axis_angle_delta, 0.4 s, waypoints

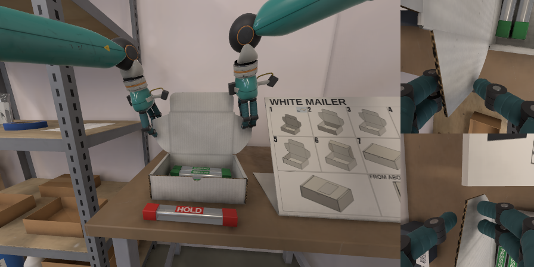R 585 -275 192, 35 -30 -89, -88 21 -42, 21, tips 0 -20 145, 12 18 147, -12 19 147. L 682 16 154, 31 -25 -92, -90 24 -37, 14, tips 0 15 144, 12 -16 146, -12 -16 146. Base. Head -14 12. Camera 196 -23 244, 95 -24 -21, -24 -97 0

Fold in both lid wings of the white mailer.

right position: 0.0 0.0 -0.6; rotation: -0.12 -0.69 -0.71 0.4; gripper: 0.6; thumb: 0.0 0.8 0.0; index: 0.0 -0.9 0.0; middle: 0.0 -0.9 0.0
left position: -0.1 -0.2 -0.1; gripper: 0.5; thumb: 0.0 -0.4 0.1; index: 0.0 0.5 0.1; middle: 0.0 0.5 0.1
base: 0.0 0.0 0.0
head: 0.0 0.2
